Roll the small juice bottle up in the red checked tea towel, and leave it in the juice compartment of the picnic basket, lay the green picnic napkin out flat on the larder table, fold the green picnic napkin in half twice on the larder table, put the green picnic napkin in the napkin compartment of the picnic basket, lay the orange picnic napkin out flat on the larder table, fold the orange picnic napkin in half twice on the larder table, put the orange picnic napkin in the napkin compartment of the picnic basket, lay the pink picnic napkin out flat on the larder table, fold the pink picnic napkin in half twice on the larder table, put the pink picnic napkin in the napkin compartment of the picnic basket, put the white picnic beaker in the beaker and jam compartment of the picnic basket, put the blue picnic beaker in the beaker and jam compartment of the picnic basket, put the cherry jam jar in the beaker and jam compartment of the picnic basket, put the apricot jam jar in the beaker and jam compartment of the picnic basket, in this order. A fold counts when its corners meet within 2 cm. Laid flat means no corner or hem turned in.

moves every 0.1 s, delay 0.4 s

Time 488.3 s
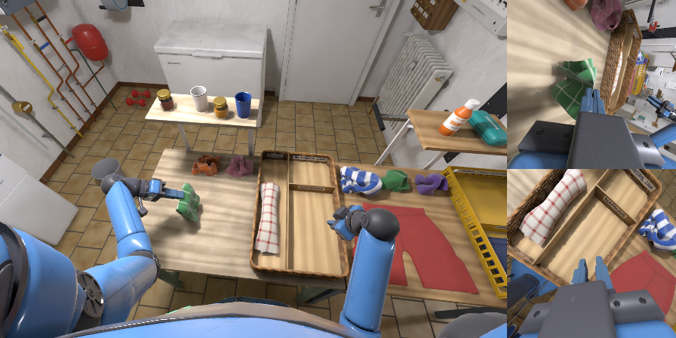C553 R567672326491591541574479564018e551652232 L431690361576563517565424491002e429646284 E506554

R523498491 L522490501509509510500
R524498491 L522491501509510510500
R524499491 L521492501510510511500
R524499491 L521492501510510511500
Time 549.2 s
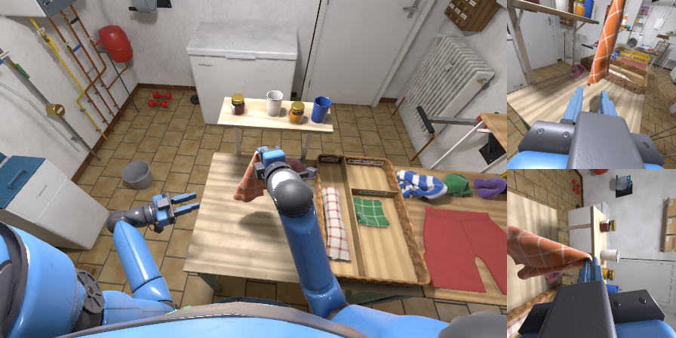C553 R507620359478541588490409540002e547651256 L452668345590517540541500409032e446653256 E506554

hold
hold
hold
hold
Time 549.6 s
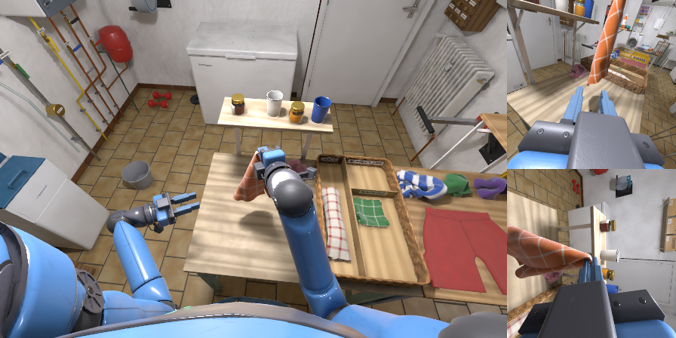C553 R507620359478541588490409540002e547651256 L452668345590517540541500409032e446653256 E506554

hold
hold
hold
hold
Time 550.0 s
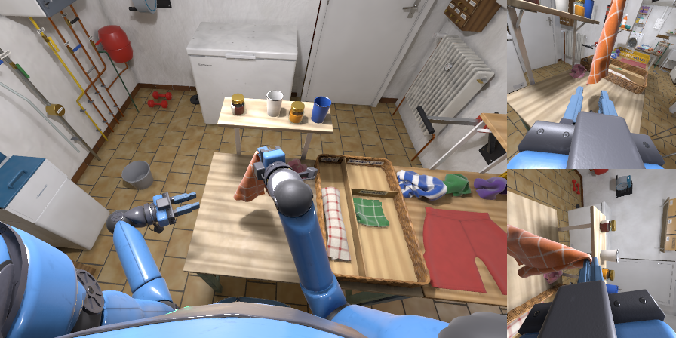C553 R507620359478541588490409540002e547651256 L452668345590517540541500409032e446653256 E506554

hold
hold
hold
hold
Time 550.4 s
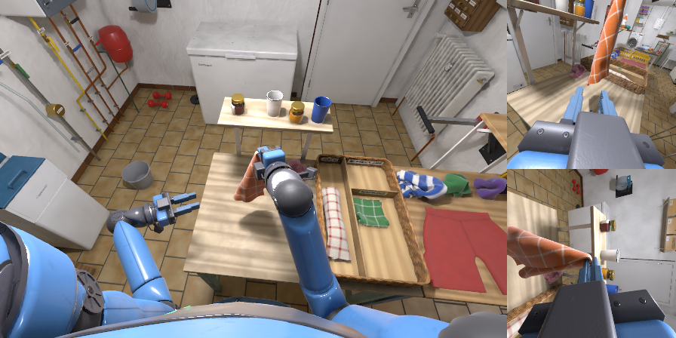C553 R507620359478541588490409540002e547651256 L452668345590517540541500409032e446653256 E506554

hold
hold
hold
hold
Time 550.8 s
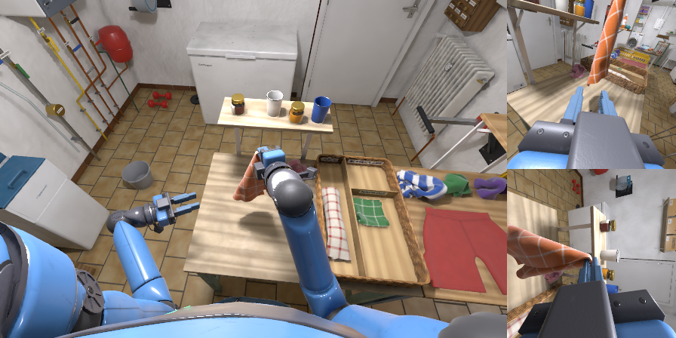C553 R507620359478541588490409540002e547651256 L452668345590517540541500409032e446653256 E506554

hold
hold
hold
hold
hold
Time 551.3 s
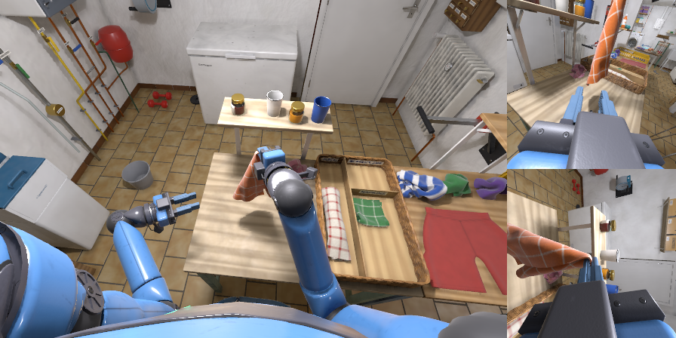C553 R507620359478541588490409540002e547651256 L452668345590517540541500409032e446653256 E506554

R501499500499501500500 L501500500
L502500501499500501500
R503499501500503500500 L505500501498499502500
R505499502500506500500 L510500501498497503500
R508500503500509500500 L516501502497495504500
R511500504500511500500 L520501503496494506500
R512499505500512500500 L521502502495493507500
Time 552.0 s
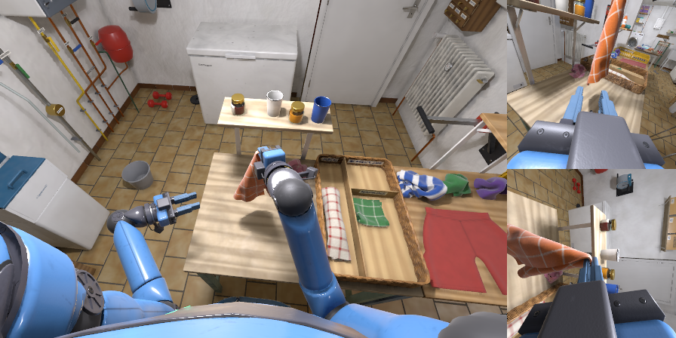C553 R507620359480542588491409541002e547651257 L453668345590518540541500409032e447653255 E506554

R512499505500513500500 L522502502495493507500
R512499505501514500500 L522502503495493507500
R512499505500514500500 L522502504495493507500
R512499505500513499500 L522502503496493507500
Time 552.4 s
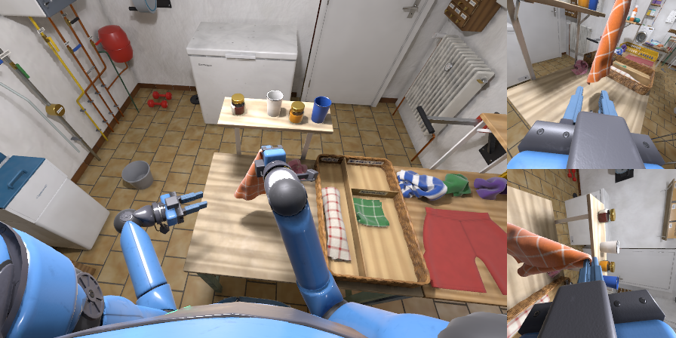C553 R511620361491542590496409542002e546651258 L459668346586526545547499412032e450652250 E506554

R512499504500513499500 L521502502496493507500
R513498504500514500500 L520502503495492507500
R513498504500514500500 L521501503495492507500
R511499505500513500500 L522500503496493506500
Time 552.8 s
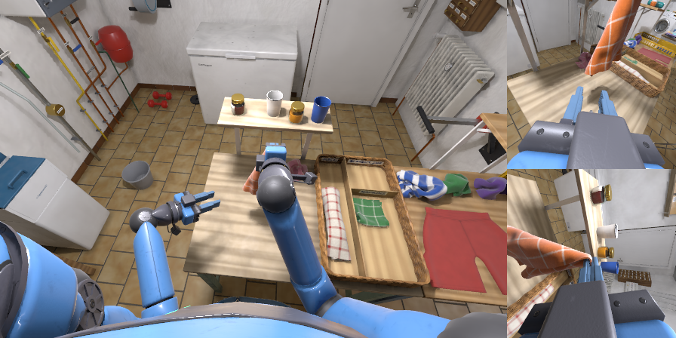C553 R516620363509542590505409541002e543650261 L469669347577539551556498417032e452652242 E506554

R510499505500513500500 L521500504497493504500
R510499505500513500500 L522501503498492502500
R510499506500514500500 L524502502500491501500
R511498505500514500500 L525502503501491500500
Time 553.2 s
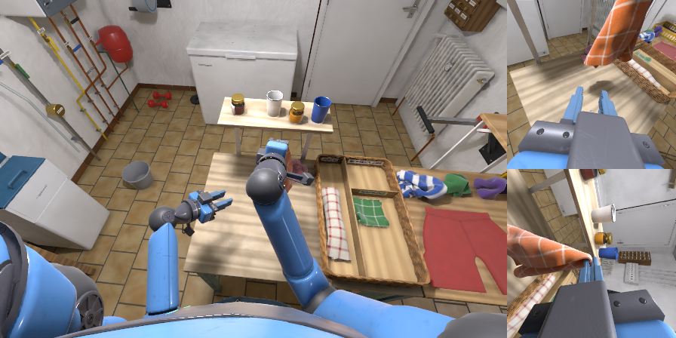C553 R523619365530541586513409539002e538648266 L480670349564552557567499425032e448651236 E506554

R511498504500514500500 L525501504500491500500
R510499504500513500500 L525501504500491500500
R509499505500513500500 L524501504501491499500
R509499505500513500500 L524502504501491499500
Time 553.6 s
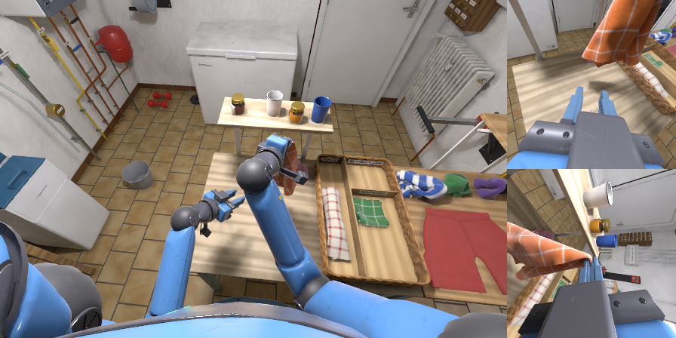C553 R527619367545541579520409536002e535646270 L489671350556555562575500433032e444650235 E506554

R509499504500513500500 L525502504501491499500
R509499504500513501500 L525501503501492499500
R508499503500512501500 L523500503502492499500
R507499503500510500500 L520499504504492498500
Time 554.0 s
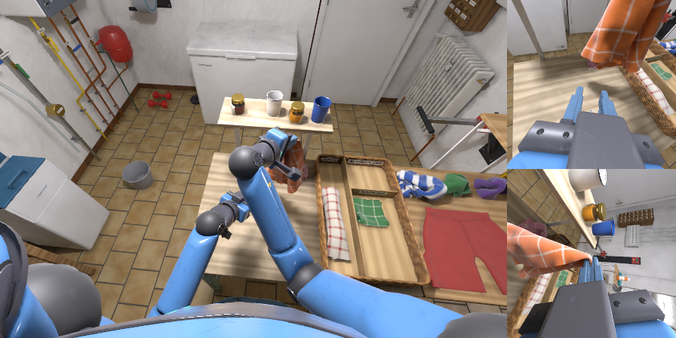C553 R532618370562541566528409530002e530642278 L502672352545554571584500446032e439651240 E506554

R505499503500509500500 L518498504507493497500
R504499502500507500500 L515498504509493497500
R503499502500506500500 L513497504510494497500
R502500501500506500500 L513496503511494497500
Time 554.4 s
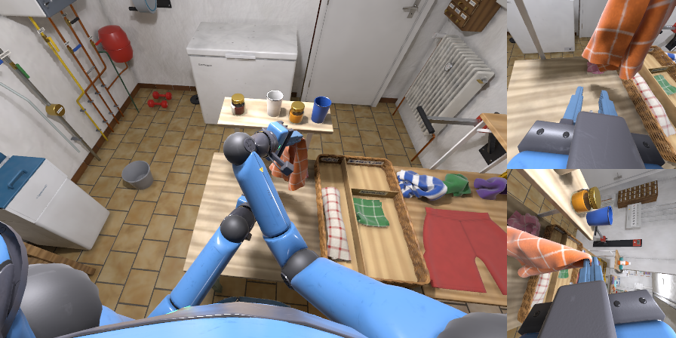C553 R535618371573542555533409525002e528639283 L511672353537552577590500456032e440652246 E506554

R502500501500505500500 L513496503511494497500
R503499501500505500500 L513495504511494496500
R503499501500505500500 L512496503511494496500
R502500501500505500500 L512496502511494497500
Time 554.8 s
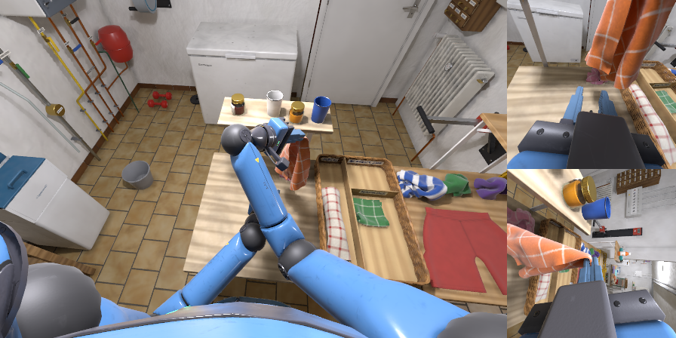C553 R537618372579541546536409521002e527636287 L518671355531540586594501466032e442652250 E506554

R502500501500505500500 L512496502511495497500
R502500501500504500500 L510496502508496497500
R501500501500503501500 L507497501506497498500
L504498500
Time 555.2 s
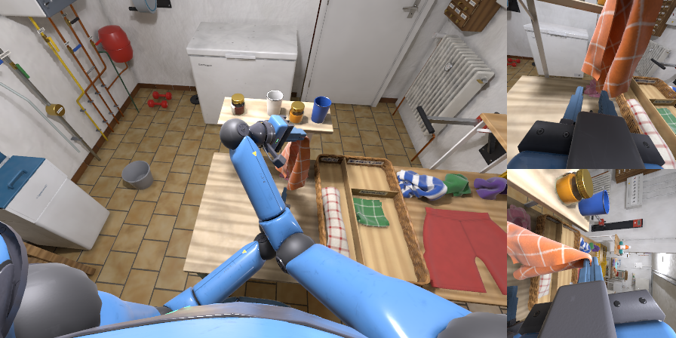C553 R538618373582541539537409518002e526634290 L524670356524523594597501475032e446653254 E506554

hold
L500499500501500500500
hold
L500500500
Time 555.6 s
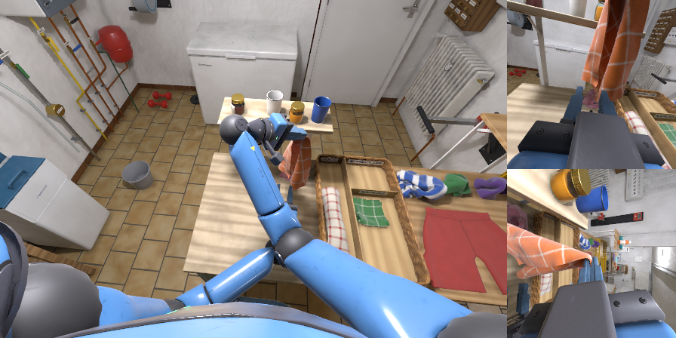C553 R539618373584542534538409516002e525632292 L529668357518510598598500482032e451652257 E506554

hold
hold
hold
hold
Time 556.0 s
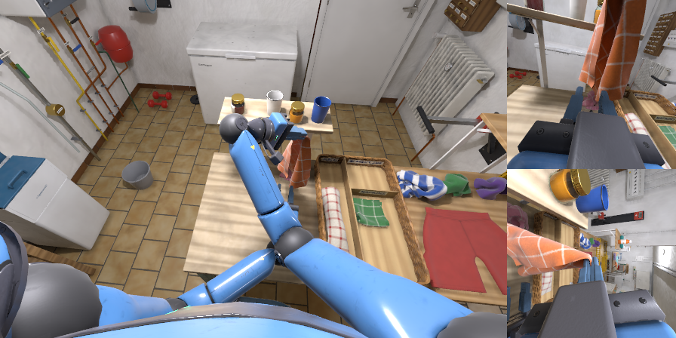C553 R539618373584542534539409516002e525632293 L529668357518508598598500482032e452652257 E506554

hold
hold
hold
hold
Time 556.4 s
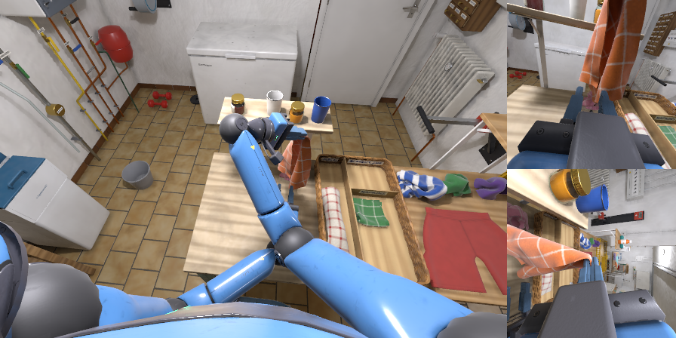C553 R539618373584542534539409516002e525632293 L529668357518508598598500482032e452652257 E506554

hold
hold
hold
hold
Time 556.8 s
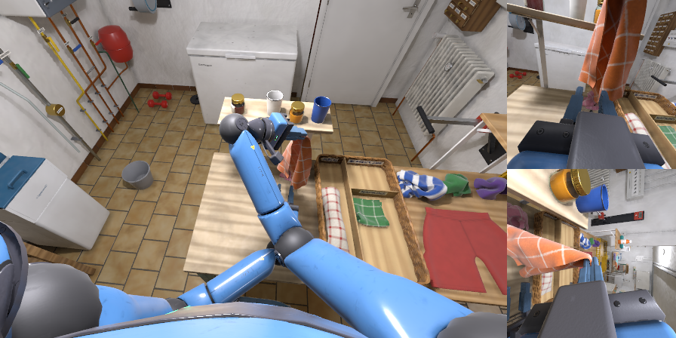C553 R539618373584542534539409516002e525632293 L529668357518508598598500482032e452652257 E506554

hold
hold
hold
hold
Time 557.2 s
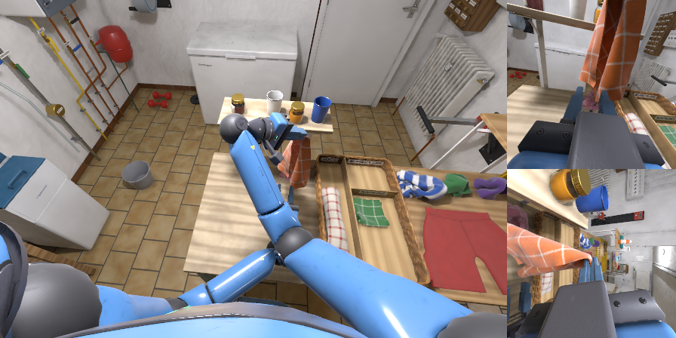C553 R539618373584542534539409516002e525632293 L529668357518508598598500482032e452652257 E506554

hold
hold
hold
hold
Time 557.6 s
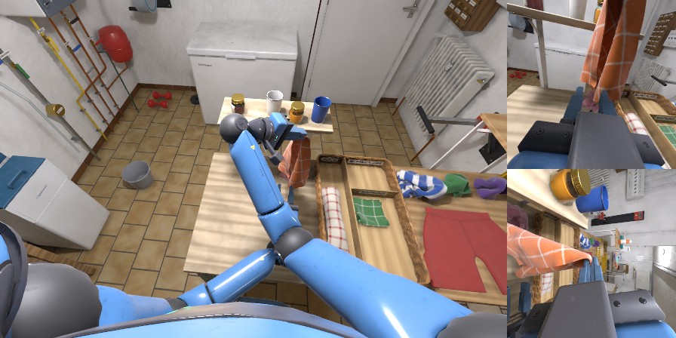C553 R539618373584542534539409516002e525632293 L529668357518508598598500482032e452652257 E506554

hold
hold
hold
hold
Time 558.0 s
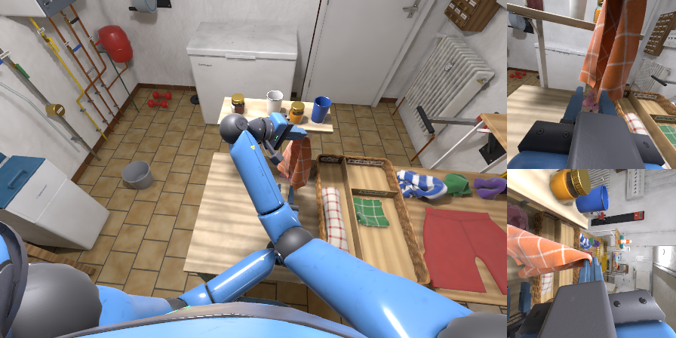C553 R539618373584542534539409516002e525632293 L529668357518508598598500482032e452652257 E506554

hold
hold
hold
hold
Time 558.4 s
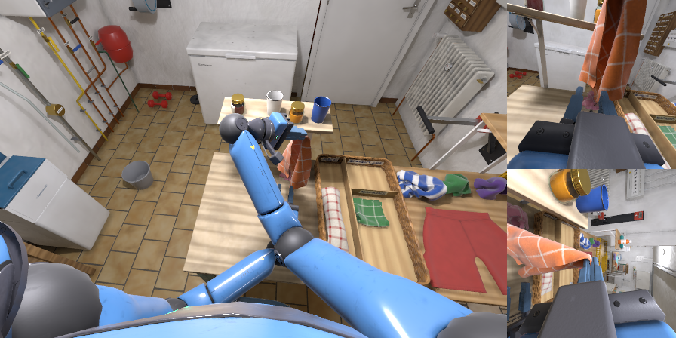C553 R539618373584542534539409516002e525632293 L529668357518508598598500482032e452652257 E506554

L500500501
L500500503
L500500506
L499501508
L499501510
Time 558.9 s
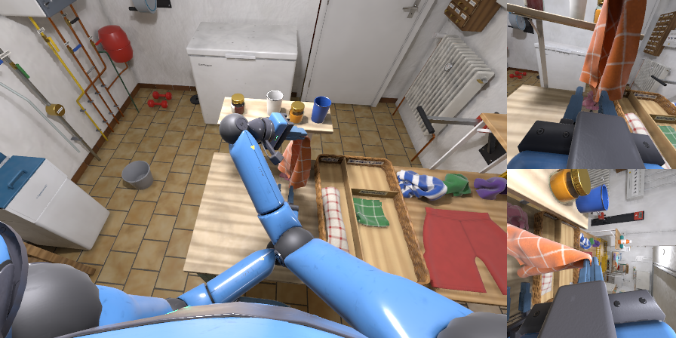C553 R539618373584542534539409516002e525632293 L529668357518508598598500482032e452652257 E506554

L499501510
L500501510
L501500510
L502499509
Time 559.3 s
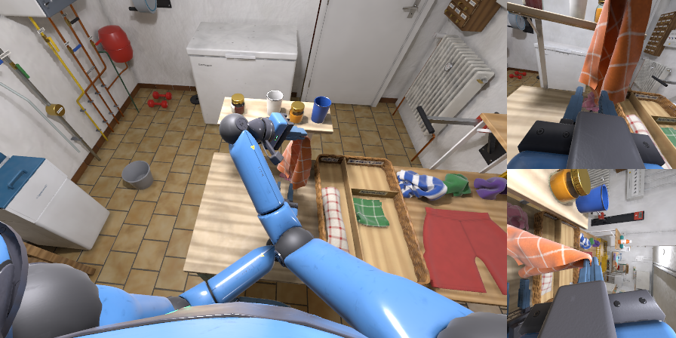C553 R539618373584542534539409516002e525632293 L529668361518508598598500482032e453652259 E506554

L503500508
L504501508
L506500508
L505500507
